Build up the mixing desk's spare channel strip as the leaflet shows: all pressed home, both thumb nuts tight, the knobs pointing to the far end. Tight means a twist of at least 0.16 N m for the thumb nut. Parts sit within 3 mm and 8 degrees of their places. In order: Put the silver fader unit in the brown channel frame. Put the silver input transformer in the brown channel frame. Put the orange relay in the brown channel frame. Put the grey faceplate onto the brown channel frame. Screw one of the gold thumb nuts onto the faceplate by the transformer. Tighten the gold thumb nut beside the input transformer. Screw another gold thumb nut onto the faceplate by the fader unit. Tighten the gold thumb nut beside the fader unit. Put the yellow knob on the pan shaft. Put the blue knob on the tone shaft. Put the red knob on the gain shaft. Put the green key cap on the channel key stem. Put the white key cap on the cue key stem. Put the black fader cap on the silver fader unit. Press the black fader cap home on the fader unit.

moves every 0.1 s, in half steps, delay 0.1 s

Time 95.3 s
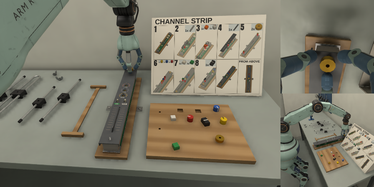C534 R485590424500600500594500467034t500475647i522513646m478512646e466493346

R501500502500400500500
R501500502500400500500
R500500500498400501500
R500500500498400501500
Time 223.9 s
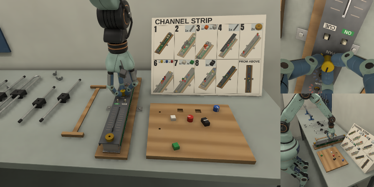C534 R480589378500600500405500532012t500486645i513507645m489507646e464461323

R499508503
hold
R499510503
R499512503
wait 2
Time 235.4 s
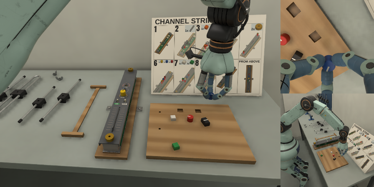C534 R551587365500600500593500537012t500488646i514508645m488507646e496475317

R463498512500464500500
R466496512501466502500
R464496513501466502500
R463498512498464501500
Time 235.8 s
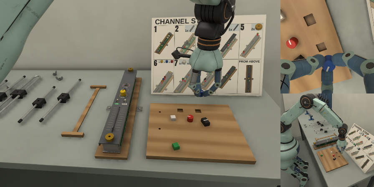C534 R543586368500600500580500560012t500488646i514508645m488507646e492472318

R463498512500464500500
R465498511500464500500
R465498511500464500500
R466496512500464500500
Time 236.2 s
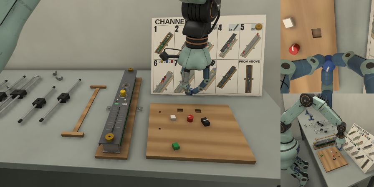C534 R535585370500600500561500579012t500488646i514508645m488507646e488469319

R465496511500464500500
R465496511500464500500
R465498511499466503500
R465498511499464503500
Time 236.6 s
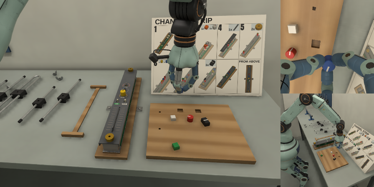C534 R528585372501600500541500591012t500488646i514508645m488507646e485468319

R465498511500464500500
R466496512500466500500
R463496512500466500500
R465498511500464500500
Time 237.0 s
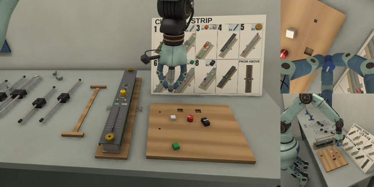C534 R520584375500600500512500599012t500488646i514508645m488507646e481466320

R464498509500464500500
R464496509500464500500
R465496511500464500500
R466498510501466502500
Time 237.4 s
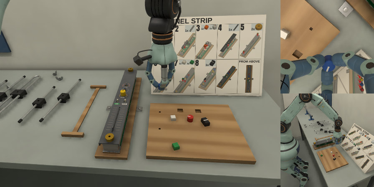C534 R512583377500600500485500599012t500488646i514508645m488507646e477464321

R466498512501466502500
R465496511500464500500
R462496510500464500500
R464496509500464500500
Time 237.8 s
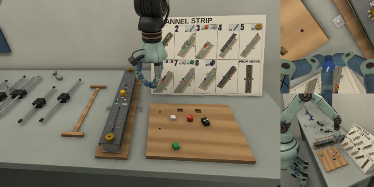C534 R504583379500600500459500591012t500488646i514508645m488507646e473463321

R465496511500464500500
R466496512500464500500i475487483m526487483
R464496513500464500500
R465498511498466501500
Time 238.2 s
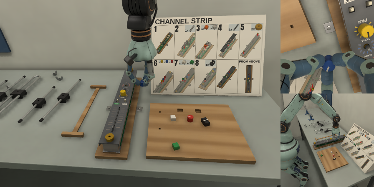C534 R496582382500600500436500577012t500488646i514508645m488507646e470462322

R463496512498464501500
R465496511500464500500
R463502512501464502500
R465508511501466502500
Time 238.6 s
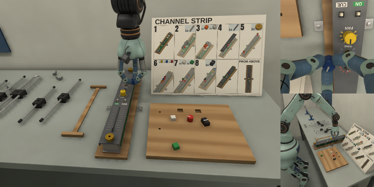C534 R489581384500600500418500557012t500488646i514508645m488507646e466462323

R471512509500470500500
R476514507500476500500
R482514505500482500500
R487510505500488500500
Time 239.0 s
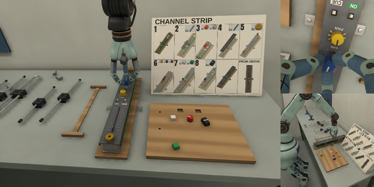C534 R482584386500600500408500539012t500488646i514508645m488507646e464463325

R492506502
hold
hold
hold
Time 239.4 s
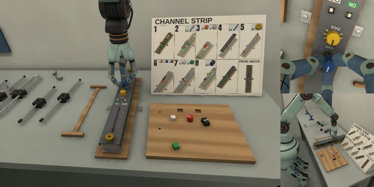C534 R481585386500600500406500535012t500488646i514508645m488507646e464463325

R502500499500496500500
R502502499500490500500
R502502499499490498500
R502502499499490498500
R502502499
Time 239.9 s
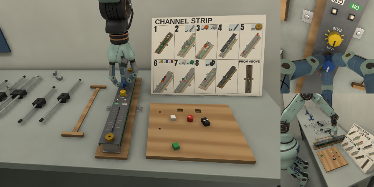C534 R481585386501600499405501530012t500488646i514508645m488507646e464463325

R502504499500496500500
hold
Rt500518490m526487482
hold
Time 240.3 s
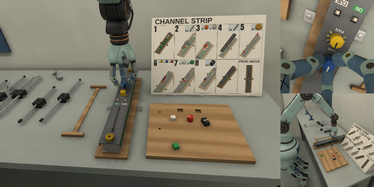C534 R482586386501600499404501527012t500488646i514508645m488507646e464464325

hold
R501502502
R501504502
R501506502
R502506499
R502506499
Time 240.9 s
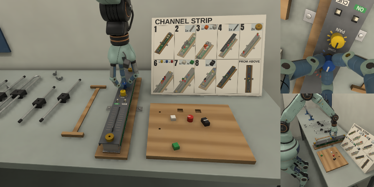C534 R482587386501600499404501527012t500488646i514508645m488507646e464464326

R500506500
R500506500
hold
R500502500
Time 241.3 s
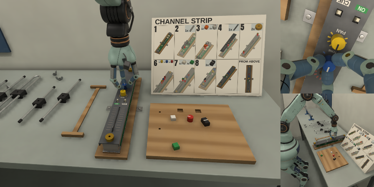C534 R482588386501600499404501527012t500488645i514508645m488508646e465465326

hold
hold
hold
R500502500
R500504500
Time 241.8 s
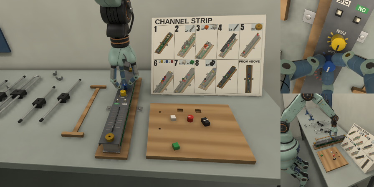C534 R482588386501600499404501527012t500488645i514508645m488508646e465465327

R500504500i474488482m526486481
R500504500
R500504500
R500504500
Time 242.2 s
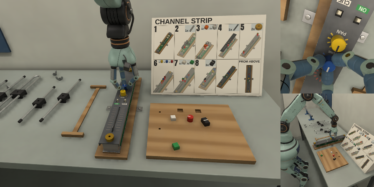C534 R482589386501600499404501527012t500488645i513508645m488507646e465465327

R500506500
R500508500
R501508502
R501508502
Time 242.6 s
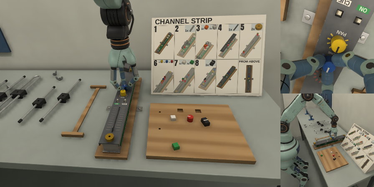C534 R482590386501600500404501527011t500489645i513508645m488507646e465465327

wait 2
R500506500
R500502500
R501500502
R501498502
R500496500
R500494500
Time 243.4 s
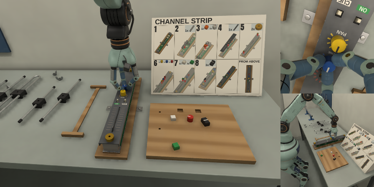C534 R482589386501600499404501527011t500488645i513508645m488507646e465465327

hold
R501494502
hold
hold
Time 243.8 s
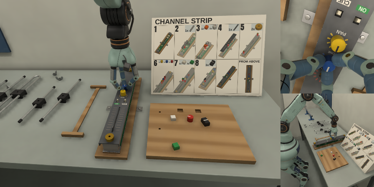C534 R482589386501600499404501527012t500488646i513508645m488507646e465465327

Rt500513493i480491488m521490487
Rt500505498i493497497m508496496
R498500501t500499500i501500500m499500500
Rt500499500i501500500m499500500
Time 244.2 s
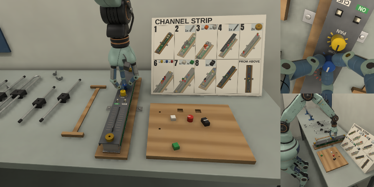C534 R482588386501600499404501527013t500488646i514508645m487507646e465465327

R498498501
R498494501
R498490501
R498488501t500501499i498500499
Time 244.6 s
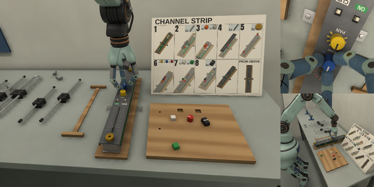C534 R482587386501600499404501527017t500486646i516509646m486508647e464464326

R497486499
hold
Rm502499498
hold
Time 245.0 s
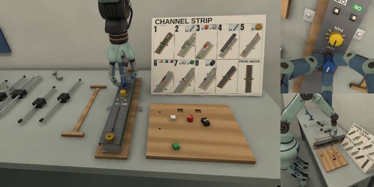C534 R481585386501600500404501527016t500486646i515509645m485508647e464463325

Ri498500499
hold
Rm502500499
Rt500501499
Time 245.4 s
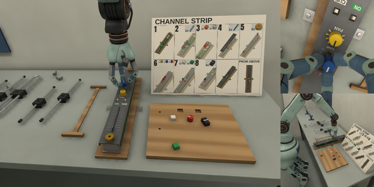C534 R481585386501600499404501527016t500486646i515509645m486508646e464463325

R502498499t500494500i504502500m497503500
R509486495500496500500t500491500i506503500m496503500
R517476490500492500500t500492501i507504501m495503501
R536482478500484500500i503501501
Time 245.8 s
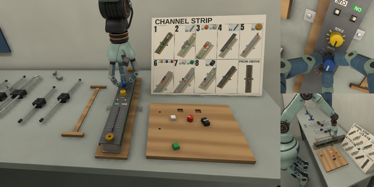C534 R482583386501600500403501525026t500480646i519512645m483510645e464462323

R554496465500478500500i500499501
R563502460500474500500
R561504461500474500500
R559506462500474500500
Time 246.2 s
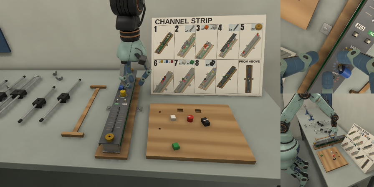C534 R494582378500600500400500509030t500477646i520512646m481512646e469460319

R561508461500472500500
R560508460500472500500
R560506460500474500500
R560506460499474498500
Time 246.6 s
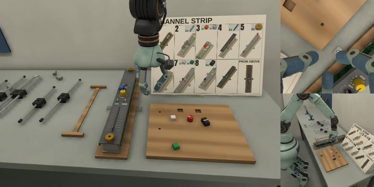C534 R507584370500600500401500488030t500477646i520511646m481512646e475460316

R563506460499472498500
R561506461500472500500
R564506462500474500500
R563508460499474498500
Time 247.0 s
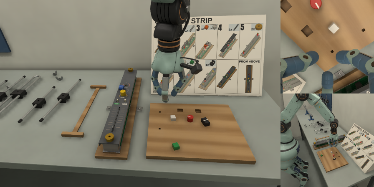C534 R520585362500600500405500468030t500477646i520511646m481512646e482461314

R559514462499474498500
R547524469500480500500
R534530479500486500500
R523526487499492498500
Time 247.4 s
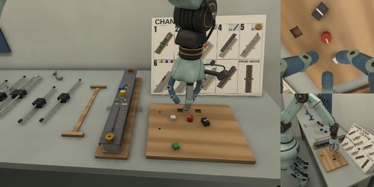C534 R531589354499600500412500453030t500477646i520511646m481512646e488464313

R514518492499496498500
hold
R502502499500498500500
hold
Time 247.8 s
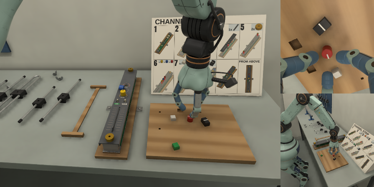C534 R534592353500600500413500450030t500477646i520511646m481512646e490466313

hold
R491488505500504500500t500496500i503502500m497502500
R483474510500506500500
R470466519500512500500m497501500
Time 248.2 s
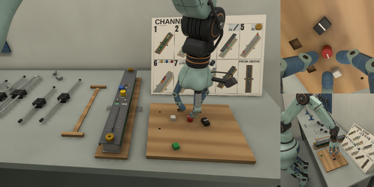C534 R533590354500600500413500451033t500475646i521512646m479512646e488464313

R458464528500518500500
R449474536500522500500
R444486539500524500500
R438492541500526500500
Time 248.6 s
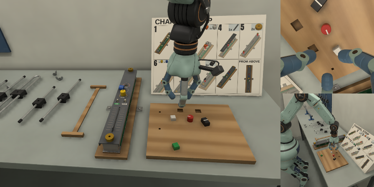C534 R523584360500600500407500464037t500473646i523513646m477513646e481461313

R437496540501526502500
R436496538501526502500
R439496539500526500500
R439494539500526500500
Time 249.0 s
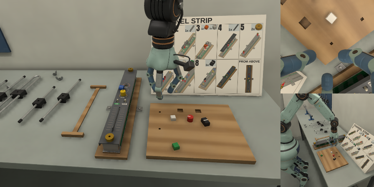C534 R512583367500600500402500480037t500473646i523513646m477513646e476460316

R442494540501526502500
R440494540501526502500
R440494540501526502500
R439494539500526500500
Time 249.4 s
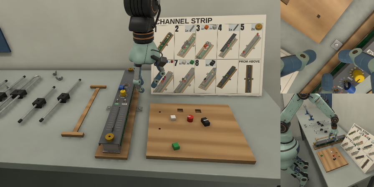C534 R497582377500600500400500502037t500473646i523513646m477513646e469460319

R441496538500526500500
R447500532501522502500
R458504524501516502500
R469504518500510500500
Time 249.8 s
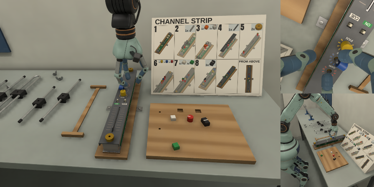C534 R485581384500600500402500520037t500473646i523513646m477513646e465461322

R476502511500506500500
R487502505501504502500
hold
hold
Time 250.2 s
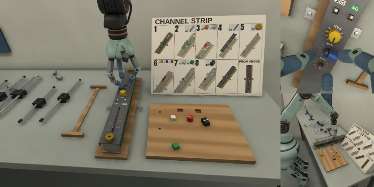C534 R481582386500600500403500524037t500473646i523513646m477513646e463462323

hold
R498500501496500489500t500501499i498499499m503499499
R495500503493500479500t500508498i489494496m511494496
R490500503492500474500t500502500i497498499m503498499
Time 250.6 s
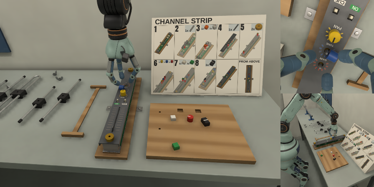C534 R481582386505600498403506524035t500474646i522513646m479512646e461462324

R492502502492502474500t500509497i489493495m511493495
R492502502492502474500t500499501i501500501m499500501
R490500503493500476500t500506498i493496497m508496497
R490498506492500474500t500498501i502502502m498502502
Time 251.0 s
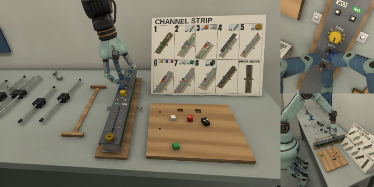C534 R479582387521597493406522524017t500481644i514508643m487507643e457463326

R490500503492502474500t500497502i506504503m494504503
R490502503492502474500i507504504
R491502505494500473500
R492502502494500473500
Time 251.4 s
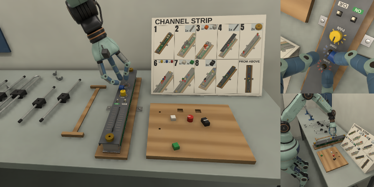C534 R478582387541590488413543523028t500478646i519511646m482511646e450467331

R491500500492502474500
R492500502492502474500
R493502504492500474500
R492502502492500474500
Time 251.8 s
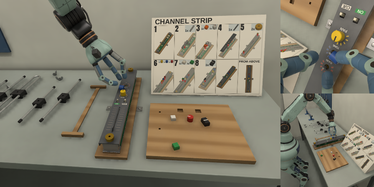C534 R477581388557580483423560521029t500477647i519511647m481512646e445472336

R492502502492500474500
R492502502494500473500
R492502502494500473500
R492502502492500474500
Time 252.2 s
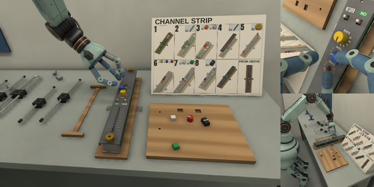C534 R475581388572567480436574518029t500477647i519511647m481512646e440479341

R492504502492500474500
R496506500492502474500
R497506499493500476500
R498508501496500484500
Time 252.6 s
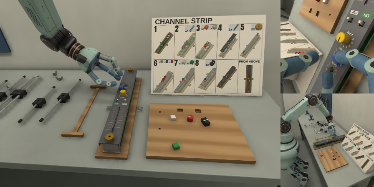C534 R474582388581553476449585515029t500477647i519511647m481512646e436485345

R500506500
R500504500
hold
hold
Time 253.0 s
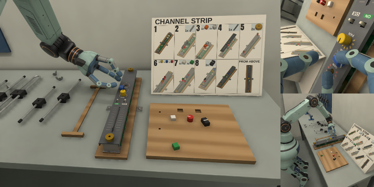C534 R474583388585547475455588513029t500477647i519511647m481512646e435489347

hold
R502502499
R503504498
R506506499
R506506499
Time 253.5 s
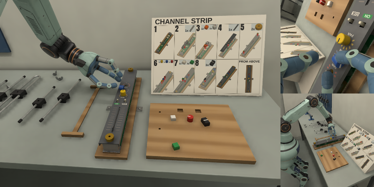C534 R475583388585547475455588513029t500477647i519511647m481512646e435490347

R508506498
R508506498
R508506498
R505508497
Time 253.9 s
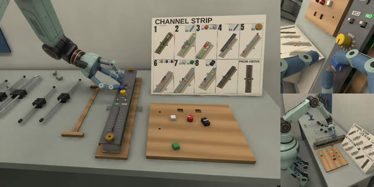C534 R476585388585547475455588513029t500477647i519511647m481512646e436490347

R503510498
R502508499
R502508499
R502508499
